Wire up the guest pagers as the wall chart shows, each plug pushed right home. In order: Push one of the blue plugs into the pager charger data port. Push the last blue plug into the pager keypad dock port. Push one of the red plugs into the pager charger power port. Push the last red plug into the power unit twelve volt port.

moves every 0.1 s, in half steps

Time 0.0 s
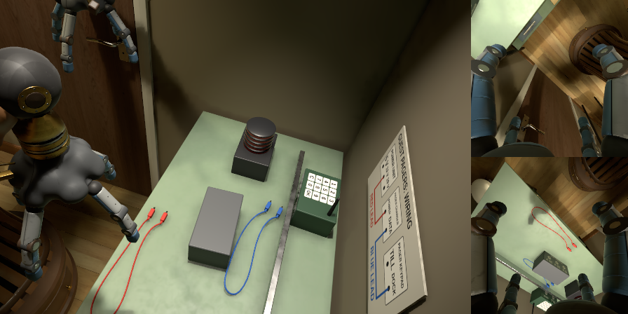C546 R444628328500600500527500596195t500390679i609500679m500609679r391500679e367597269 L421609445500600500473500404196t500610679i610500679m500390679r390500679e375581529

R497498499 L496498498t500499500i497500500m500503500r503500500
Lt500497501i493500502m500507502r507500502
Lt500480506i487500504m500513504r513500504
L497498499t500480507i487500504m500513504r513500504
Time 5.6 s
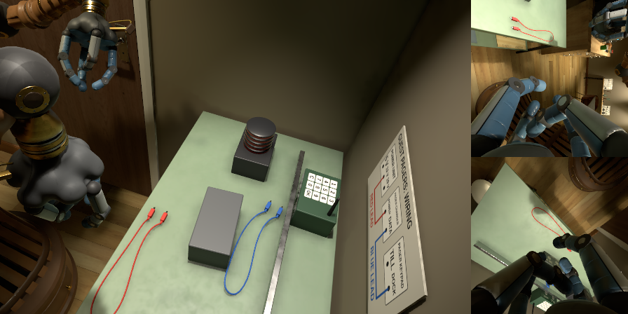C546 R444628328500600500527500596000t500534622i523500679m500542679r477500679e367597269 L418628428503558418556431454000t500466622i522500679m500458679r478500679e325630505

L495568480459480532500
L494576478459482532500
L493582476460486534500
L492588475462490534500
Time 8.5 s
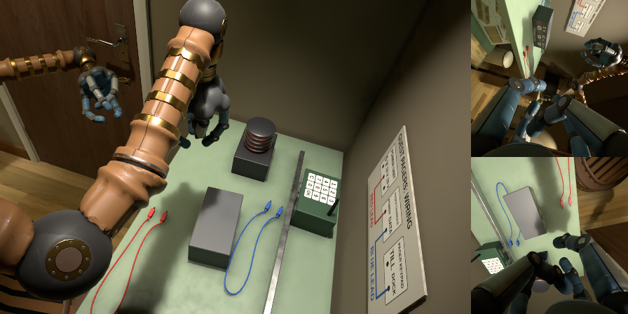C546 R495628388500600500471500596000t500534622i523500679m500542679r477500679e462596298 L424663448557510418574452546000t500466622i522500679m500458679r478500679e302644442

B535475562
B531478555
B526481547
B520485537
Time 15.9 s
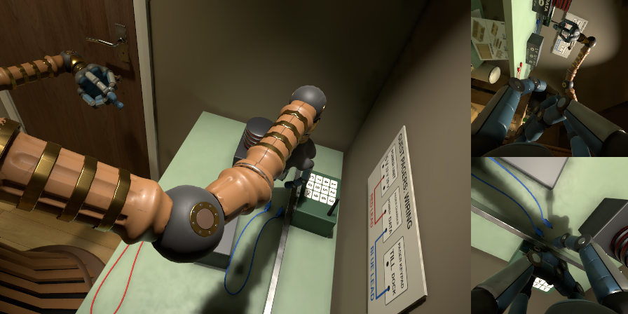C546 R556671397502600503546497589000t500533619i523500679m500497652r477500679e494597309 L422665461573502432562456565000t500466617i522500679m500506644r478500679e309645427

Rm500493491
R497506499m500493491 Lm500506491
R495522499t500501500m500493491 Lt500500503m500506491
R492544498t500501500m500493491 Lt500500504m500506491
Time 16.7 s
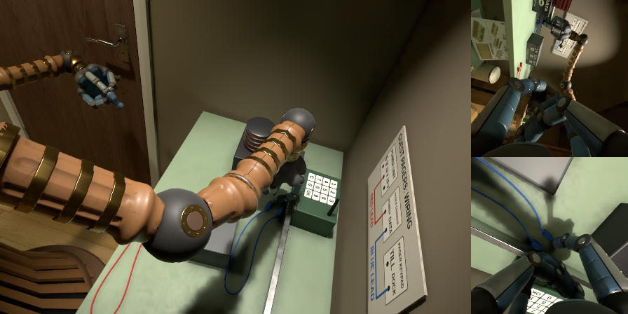C546 R554689396501600503547497588000t500533617i523500679m500494644r477500679e490604312 L422665461573502432562456565000t500465616i522500679m500506640r478500679e309645427

R495552496m500494491 Lt500501503m500506491
R496540498t500501505m500494491
R497526499m500494491
R499512498t500499503
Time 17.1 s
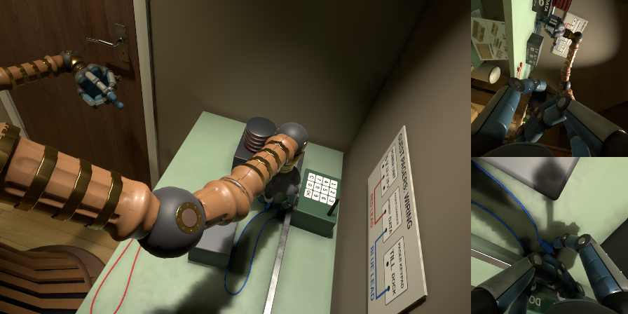C546 R553699396501600503547497588000t500535617i523500679m500495643r477500679e488607315 L422665461573502432562456565000t500466616i522500679m500506639r478500679e309645427

Rt500499502m500494491 Lt500500505
R498502497t500499503r498500501 Lt500500506
Rm500494491r497500502 Lm500506492
Rt500500505m500494491r496500503
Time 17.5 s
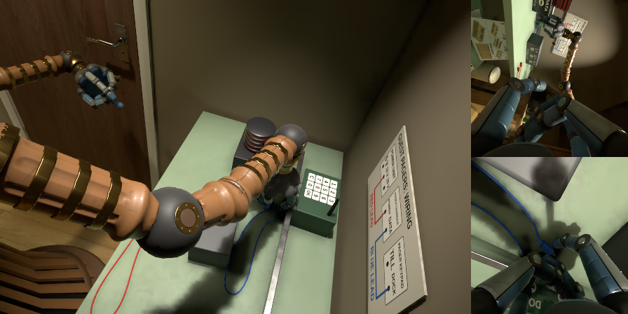C546 R553700396502600503547497588000t500534616i523500679m500494640r478500679e487607315 L422665461573502432562456565000t500465616i522500679m500506639r478500679e309645427

R499498498i495500500m500494491r505500500
Rt500500506r505500500 Lt500501503m500506491
Ri495500500r505500500
Ri495500500m500494492r506500499
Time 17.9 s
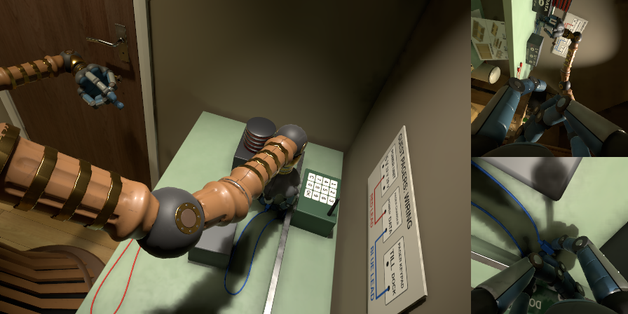C546 R553700396502600503547497588000t500535616i519500679m500494640r481500680e487607315 L422665461573502432562456565000t500466615i522500679m500506640r478500679e309645427

Rt500499503i494500499m500494492r508500498
Ri493500498r509500497 Lt500500505
Ri492500497m500494492r509500496 Lt500500506
Rt500499504i491500496r510500495
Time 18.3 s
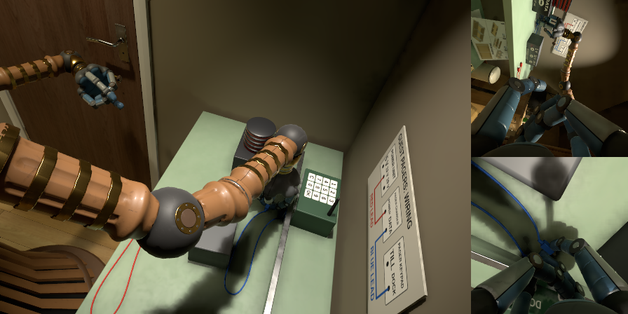C546 R553700396502600503547497588000t500535616i514500679m500494640r487500679e487607315 L422665461573502432562456565000t500465615i522500679m500507639r478500679e309645427

Rt500499505
Rt500500506
Lt500501504
Rm500494492
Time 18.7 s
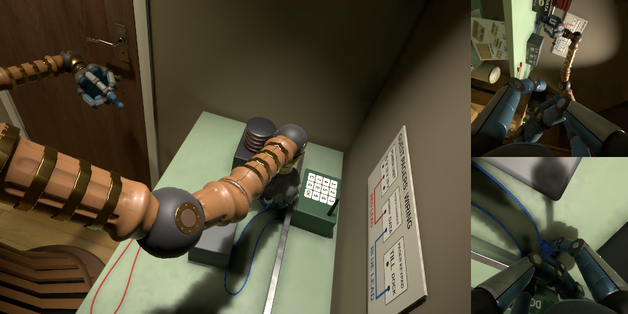C546 R553700396502600503547497588000t500535616i514500679m500494640r487500679e487607315 L422665461573502432562456565000t500465615i522500679m500506640r478500679e309645427

hold
R499490498 L499498498
R497478499 L499496498t500501505
R494458501e510486489 L499492498t500500506
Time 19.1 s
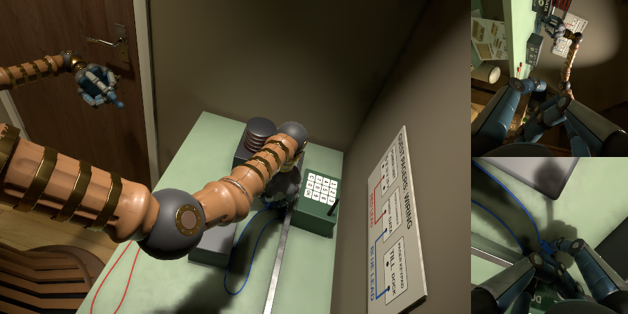C546 R553697396502600503547497588000t500535616i514500679m500494640r487500679e488607314 L423665461573502432562457565000t500465615i522500679m500507639r478500679e309645427

R486436504e513484483 L498490497
R470426511502504499500e506494475 L498488497
R446430523508510498500 L499488498
R425442534511514498500 L497490499t500501504
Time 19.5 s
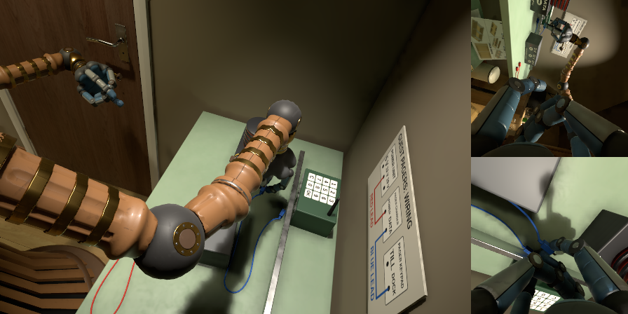C546 R544681400504600507551492585000t500535615i514500679m500494639r487500679e488607307 L423662461573502432562456565000t500465616i522500679m500506640r478500679e308645427

R410450541511516498500 L497492499
R401458546512518497500 L499494498
R397464546513518499500e466536495 L499494498
R395468547513518499500e466534502 L499492498t500501505
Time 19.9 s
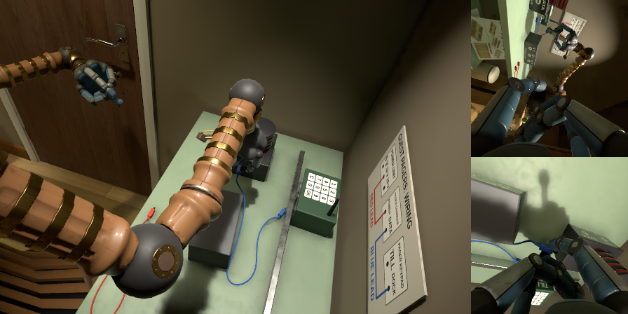C546 R523672411508598516562483576000t500535616i514497680m500494640r487502679e481615303 L422661461573502432562457565000t500465615i522500679m500506639r478500679e308645427

R395468547514518501500e460538508 Lt500501506
R394470548516518500500e456542513 L499494498
R394468548518520499500t500499505m500494492e454542514 L499492498
R394470548519524500500 L499492498
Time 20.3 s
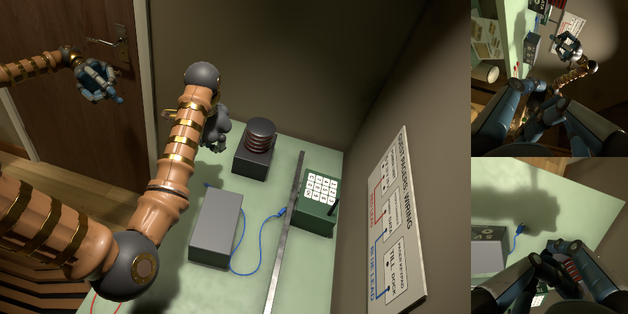C546 R500665422513596527573473563000t500535615i509499677m500494639r493501676e471625304 L423660461573502432562456565000t500465616i522500679m500506640r478500679e308645427

R395470547523526503500t500499506 L497492499t500501504
R504500495500498500500 L499498498t500501503
Lt500501504
Rt500499503
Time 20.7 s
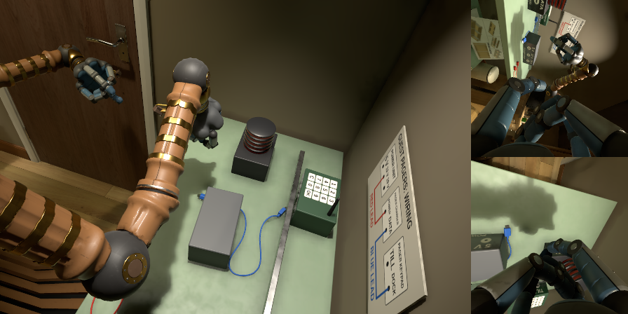C546 R498664423514595528574472561000t500535616i509499677m500494640r493501676e467628305 L422660462573502432562456565000t500466615i522500679m500507640r478500679e308645427

Lt500500505
Lt500500506
Rt500499504i506501502m500494492r495499503 Lt500500507
Rt500500505i505501501r495499501
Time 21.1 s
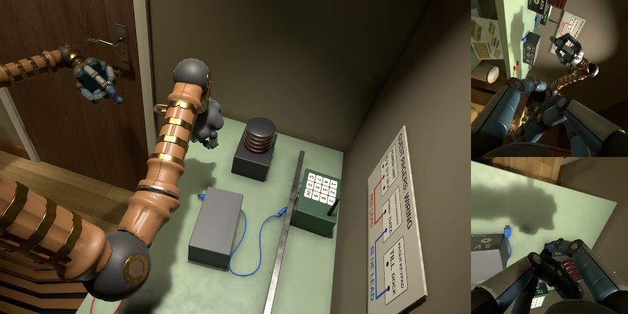C546 R498664423513595528574472561000t500534615i510499677m500493639r492501677e467628305 L422660461573502432562456565000t500465615i522500679m500507639r478500679e308645427

Rt500500506i505501501m500494492r495499501
Rt500500507i505500501r495500501 Lt500501504
Ri505500501r495500501
Ri505500500r495500500
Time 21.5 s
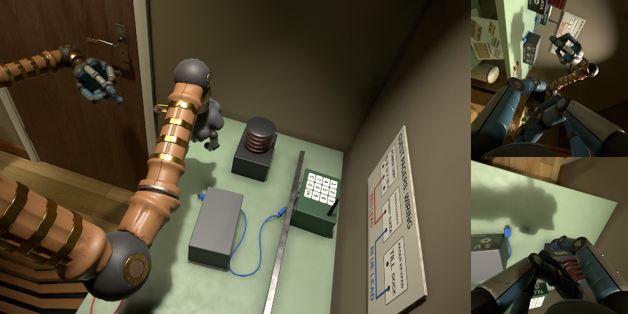C546 R498665423513595528574472561000t500535616i517500679m500494640r486500678e467628305 L423660461573502432562456565000t500465615i522500679m500506640r478500679e308645427

Rt500499503i505500500m500494491r495500500
Ri504500500r494500500 Lt500501505
Rr495500501 Lt500501506
Rt500499505 Lt500501507
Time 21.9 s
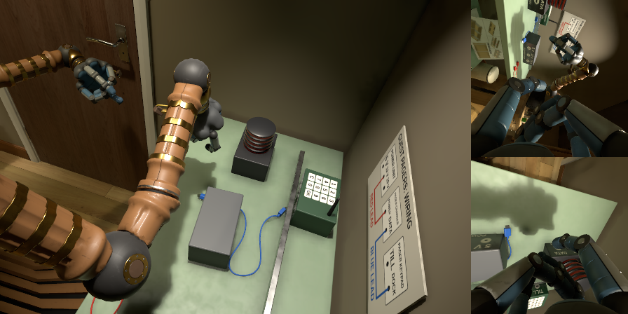C546 R498664423513595528574472561000t500535615i522500678m500493639r479500678e467628305 L423660461573502432562456565000t500465615i522500679m500507639r478500679e308645427

hold
Rt500500506
Rt500500507 Lt500501504
hold
R499500494498494497500e512490497 L508498490
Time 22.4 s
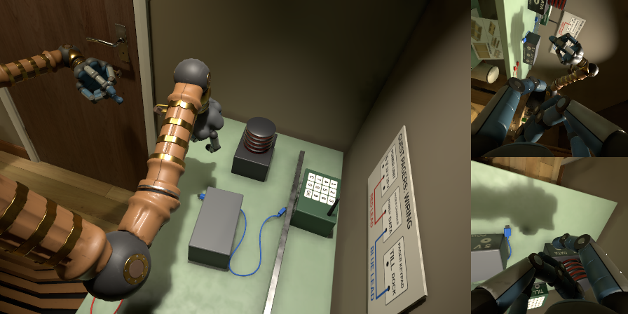C546 R498665423513595528574472562000t500535616i522500679m500494640r478500679e467628305 L423660461573502432562456565000t500465615i522500679m500507640r478500679e308645427

R498500489494486494500t500499504 L523496484497500499500
R499500487490474492500 L535494476t500501505
R500502484487460489500m500494492 L539492472496500500500t500500506
R499502482484454489500 L538490474495500499500t500500507
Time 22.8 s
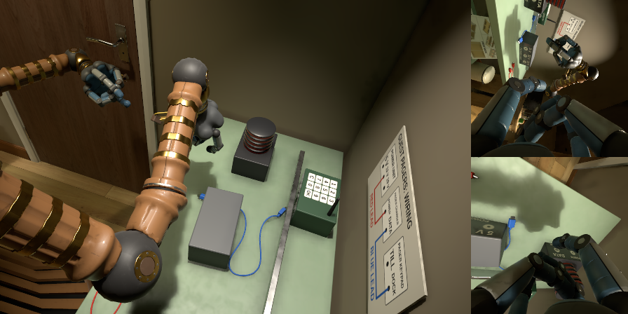C546 R498665420514596524558472577000t500535615i522500679m500494639r478500679e472624304 L430659457573500432562458566000t500465615i522500679m500507639r478500679e311646426

R498502485483452487500t500499505 L535492476495500499500
R497502488481450488500t500499506m500494492e544458504 L531494479495500499500
R497502488480448491500e545454505 L529496482495500499500t500502504
R498500489480448491500e542456507 L526498482495500499500
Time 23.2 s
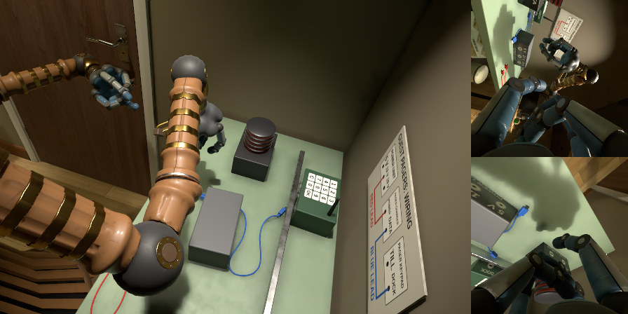C546 R498666417516598515516483597000t500535615i522500679m500493639r478500679e481615304 L438657452573495431562461568000t500465615i522500679m500506640r478500679e316647425

R498500489481450493500e538456509 L525498480495500499500
R498502489481450493500t500499504m500494491 L525500483495500499500t500501505
R498502489482450494500t500499503 L525504483495500499500
R497502490481450495500t500499504 L525508483493502500500t500500506
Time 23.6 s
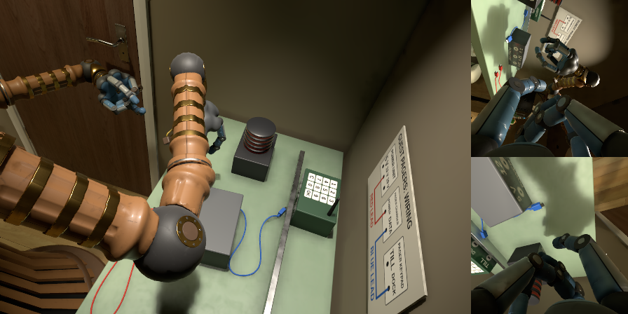C546 R497667415517598507477497597000t500534615i522500679m500493640r478500679e489606305 L444658449572491431562464570000t500465615i522500679m500507639r478500679e320648424

R497502490479448496500 L525512483493502500500t500500507
R498504489480448498500t500500505 L526514484495500499500m500506492
R499502491481450500500t500500506 L525518483495500499500
R497502490481450500500e525456522 L526522482495500499500t500501504m500506492
